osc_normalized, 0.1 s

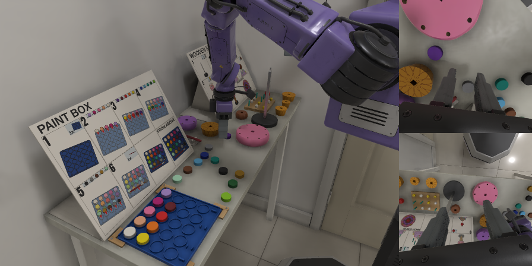R 384 -127 1089, 0 0 -100, -50 87 0, 60. L 466 99 841, -1 0 -100, -66 75 1, 34. Base. Camera -70 778 1335, 60 -63 -50, -73 -69 0

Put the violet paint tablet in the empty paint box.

[0.000, 0.000, 0.000, 0.000, 0.000, 0.000, -0.27, 0.024, -0.080, -0.017, 0.005, 0.004, -0.012, 0.29, 0.000, 0.000, 0.000]
